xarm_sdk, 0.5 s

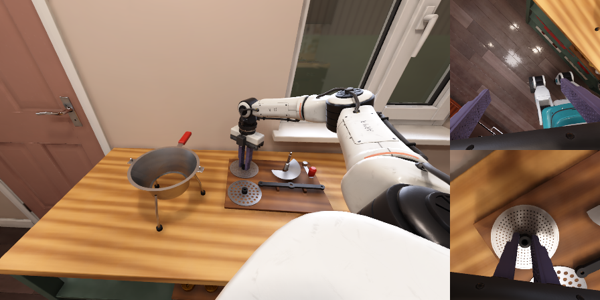R 449 -574 29, 0 0 -100, -100 3 0, 21. L 378 227 467, 0 0 -100, 0 -100 0, 128. Base. Head -50 34. Camera 127 -67 513, 54 -63 -56, -76 -65 0
right.set_servo_cartesian([449.2, -573.7, 29.2, -180.0, 0.1, -91.7])
right.set_gripper_position(142)
left.set_servo_cartesian([377.8, 227.1, 467.4, 179.9, -0.1, 0.1])
left.set_gripper_position(850)
base.move(0.0, 0.0, 0.0)
head.move(-49.5, 34.2)

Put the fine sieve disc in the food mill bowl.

right.set_servo_cartesian([452.1, -561.8, 67.6, -180.0, 0.1, -94.9])
right.set_gripper_position(0)
